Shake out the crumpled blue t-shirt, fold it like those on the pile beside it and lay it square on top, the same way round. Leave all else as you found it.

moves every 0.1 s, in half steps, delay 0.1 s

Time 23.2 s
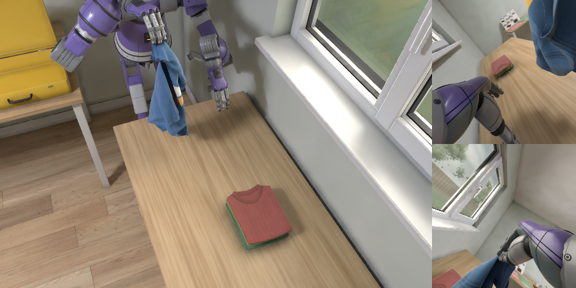C551 R463665492542573446544432442000t514544624i522551626m503551627r487547621e378695509 L508756521500600500461500592096t515512623i521394624m504394625r487393622e516760595

hold
hold
hold
hold
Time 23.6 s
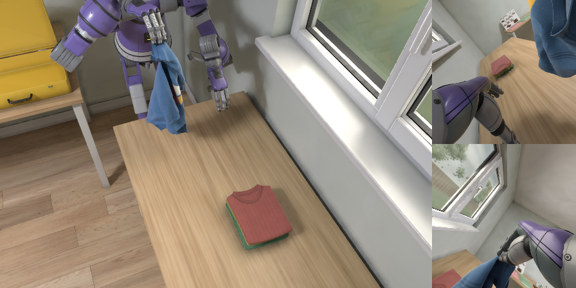C551 R463665492542573446544432442000t514544624i522551626m503551627r487547621e378695509 L508756521500600500461500592096t515512623i521394624m504394625r487393622e516760595

hold
hold
hold
hold
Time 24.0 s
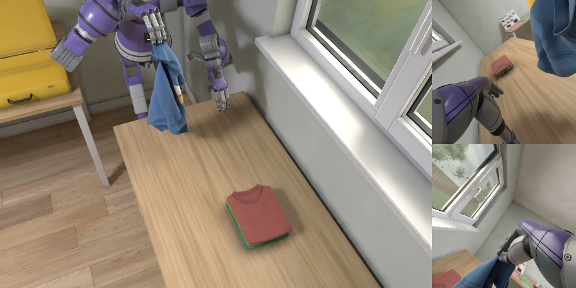C551 R463665492542573446544432442000t514544624i522551626m503551627r487547621e378695509 L508756521500600500461500592096t515512623i521394624m504394625r487393622e516760595

hold
hold
hold
hold
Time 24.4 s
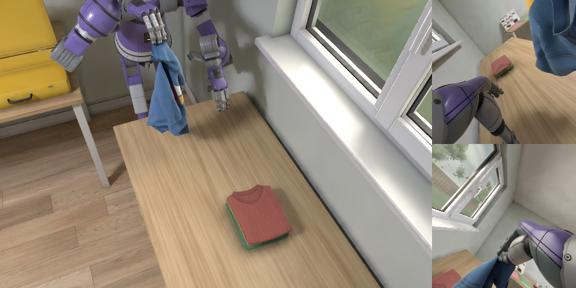C551 R463665492542573446544432442000t514544624i522551626m503551627r487547621e378695509 L508756521500600500461500592096t515512623i521394624m504394625r487393622e516760595

hold
hold
hold
hold
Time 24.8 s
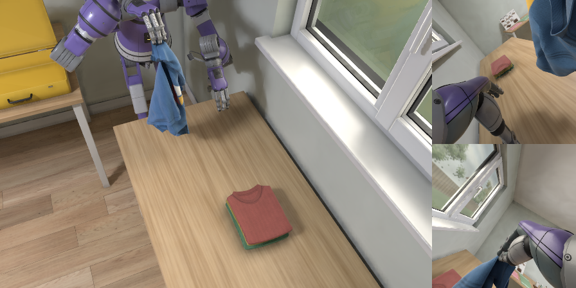C551 R463665492542573446544432442000t514544624i522551626m503551627r487547621e378695509 L508756521500600500461500592096t515512623i521394624m504394625r487393622e516760595

hold
hold
hold
hold
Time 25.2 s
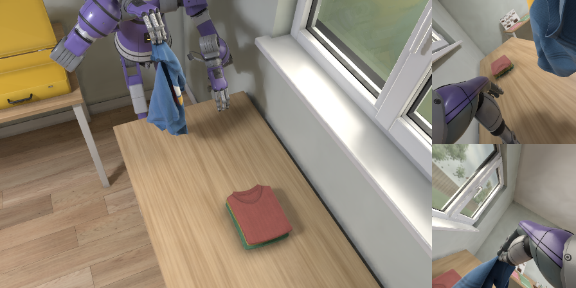C551 R463665492542573446544432442000t514544624i522551626m503551627r487547621e378695509 L508756521500600500461500592096t515512623i521394624m504394625r487393622e516760595

hold
hold
hold
R503500494500502500500 L500498500496496503500t500499500i500501500m500502500r500502500
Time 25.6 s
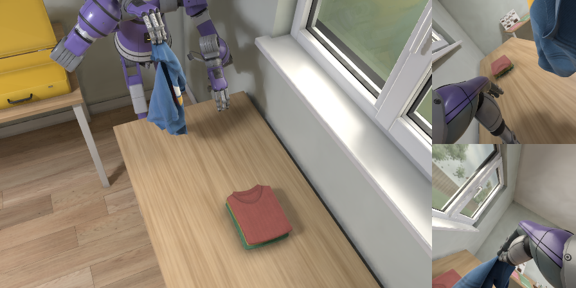C551 R463665492542573446544432442000t514544624i522551626m503551627r487547621e378695509 L508756521500600500461500592096t515512623i521394624m504394625r487393622e516760595

R505500489500504500500 L500496500493494507500t500493501i500507501m500507500r500507500
R506500487498506500500 L500496502489492510500t500488501i500512501m500512500r500512500
R508500485498508500500 L500496500487490510500t500486501i500513501m500512500r500512500
R510500483498510500500 L500496500486490512500t500494500i500505500m500505500r500505500
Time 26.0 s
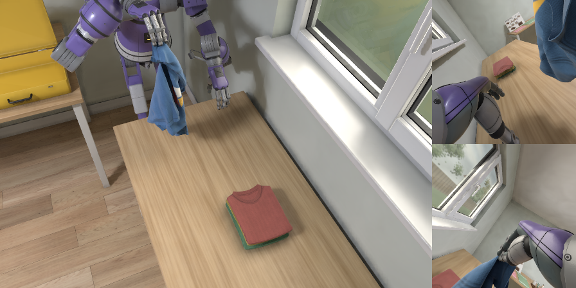C551 R464665490540573444542431441000t514544624i522551626m503551627r487547621e380694509 L508755521495600494456503590084t515502624i521405625m504403625r487403622e514761596

R509498479498510498500 L500496500486488514500t500496500i500504500m500505500r500505500
R511500476500510498500 L498496498484486514500t500496500m500502500
R513502476500510500500 L495494497482486515500t500489500i500506500m500504500
R513500476498512500500 L495494497482486515500t500498500i500501500m500501500
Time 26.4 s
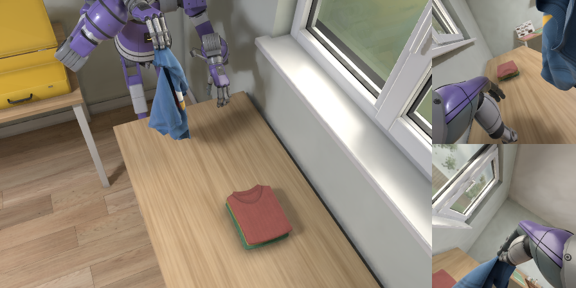C551 R466665485536572441537431438000t514545624i522551626m503551627r487547621e383694508 L507754521485597481447509584071t515495624i521410626m504409625r488409622e511765600

R513500474498512498500 L495496497482484517500t500502500m500501500
R513500474498512498500 L495496495480484517500t500505500
R513500474498512498500 L493496493478484517500e481514527
R513500476498512498500 L493494493478482519500e492510529
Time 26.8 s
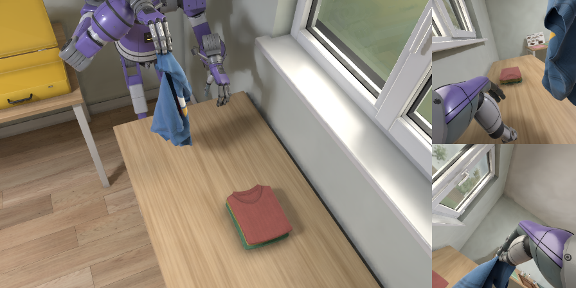C551 R468665479530571437531430436000t514545624i522550626m503551627r487547621e387693508 L505753519477591465436513576069t515495624i521411626m504410625r488410622e505768604

R513500476498512500500 L491494493478482519500e483512526
R511500476498510500500 L491494491478482519500e479512527
R509500479498510498500 L489494491476482519500e486510528
R507500481498510498500 L488494489476482519500e490508528
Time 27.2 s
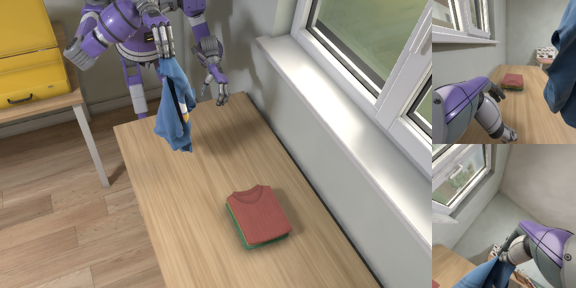C551 R471665474525570434525429434000t514545624i522550626m503551627r487547621e391692508 L503751516470579447424514564070t515495624i521411626m504410625r488410622e502771610

R508500483498508500500 L486496486478484519500e487508522
R508498487498506500500 L484496484478484517500e486506518
R507500489500506500500 L481498482478482517500e484506516
R503500494 L483496482478482519500e481506511
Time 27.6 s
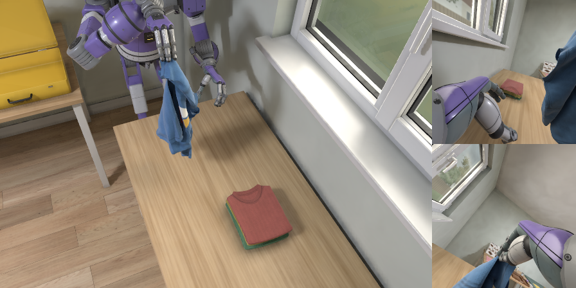C551 R472665470522570432521428434000t514545624i522550626m503552627r487547621e394692508 L500749513468565431415513551070t515495624i521411626m504410625r488410622e499772615

R500498498 L481496480480484517500e480506505
L481498480482486515500e482504502
L481496480482486515500e484502500
L481498480484488514500e487502496
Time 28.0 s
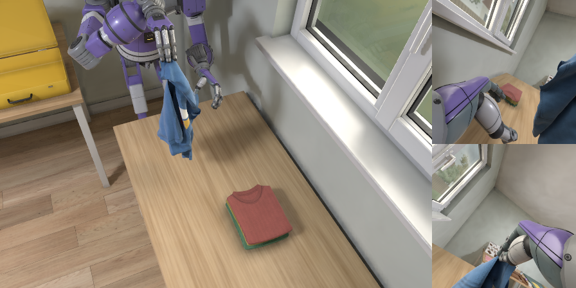C551 R472665469521570431521428433000t514545624i522550626m503552627r487547621e395691508 L496748508470550419408508539070t515495624i521411626m504410625r488410622e495774616

L483498480484488514500e489502493
L485498482486488512500e493500493
L484498484487490510500e495500493
L486498486489492510500e493500491
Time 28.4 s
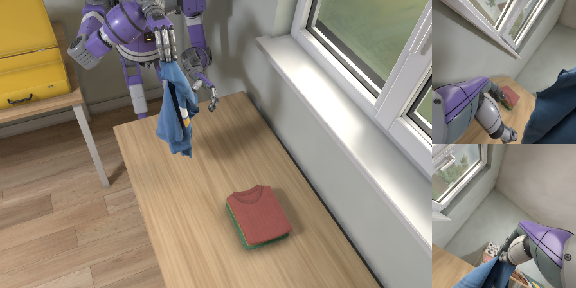C551 R472665469521570431521428433000t514545624i522550626m503552627r487547621e395691508 L492747503473537411405503530070t515495624i521411626m504410625r488410622e493774615

L488498487491494509500e491502491
L493498493495496505500e493500495
hold
hold
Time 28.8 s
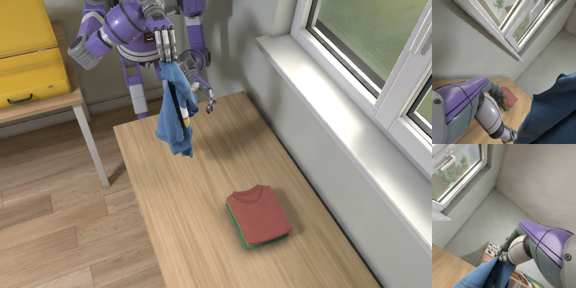C551 R472665469521570431521428433000t514545624i522550626m503552627r487547621e395691508 L490746501475531408403499526070t515495624i521411626m504410625r488410622e491774613

hold
hold
hold
hold
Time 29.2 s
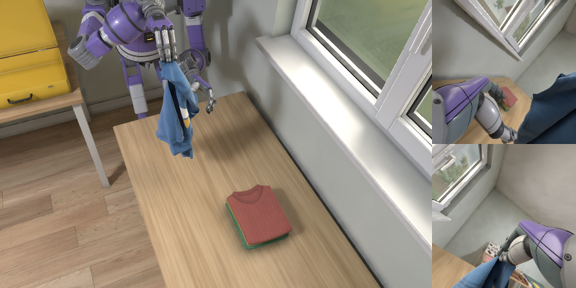C551 R472665469521570432521428433000t514545624i522550626m503552627r487547621e395691508 L490746501475531408403499526070t515495624i521411626m504410625r488410622e491774613

hold
hold
hold
hold
